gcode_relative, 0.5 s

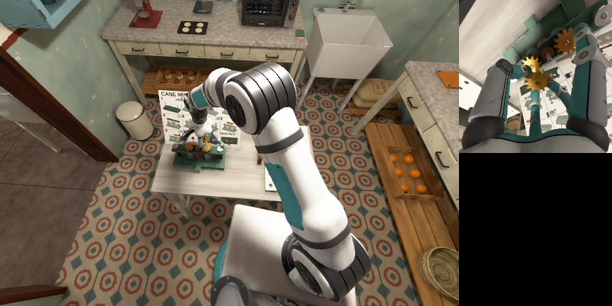R 480 422 164, 0 0 -100, 99 11 0, 42, tips 0 -24 145, 89 -29 145, 19 26 146, -19 25 146, -89 -29 145. Base. Camera 8 204 926, 49 10 -87, 20 -98 0

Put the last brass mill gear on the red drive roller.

G91 G1 X-1.6 Y25.0 Z-0.5 A0.1 B0.1 C1.3 S27.3
M100 (middle) -1.4 0.4 0.1
